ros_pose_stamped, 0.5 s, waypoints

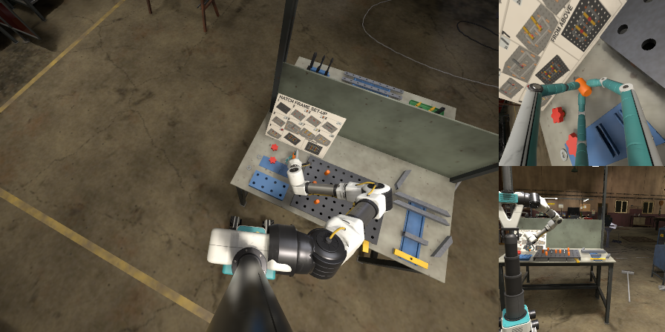R 578 -232 873, 71 -11 -69, -69 10 -72, 18, tips 0 -11 197, 16 8 199, -15 8 199. Base. Camera 30 -3 2040, 36 4 -93, 11 -99 0
pose: {position: {x: 0.5777, y: -0.2318, z: 0.8727}, orientation: {x: -0.600, y: 0.697, z: -0.297, w: 0.256}}
gripper: {position: 0.0176}
thumb: {thumb_x: 0.0000, thumb_y: -0.0110, thumb_z: 0.1971}
index: {index_x: 0.0158, index_y: 0.0083, index_z: 0.1994}
middle: {middle_x: -0.0147, middle_y: 0.0080, middle_z: 0.1988}
base: {forward: 0.0000, left: 0.0000, turn_left: 0.000}

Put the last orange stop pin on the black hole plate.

pose: {position: {x: 0.5551, y: -0.2345, z: 0.9331}, orientation: {x: -0.633, y: 0.736, z: -0.181, w: 0.156}}
gripper: {position: 0.0026}
thumb: {thumb_x: 0.0000, thumb_y: -0.0005, thumb_z: 0.1937}
index: {index_x: -0.0112, index_y: -0.0027, index_z: 0.1884}
middle: {middle_x: 0.0122, middle_y: -0.0021, middle_z: 0.1879}
base: {forward: 0.0001, left: 0.0000, turn_left: 0.000}
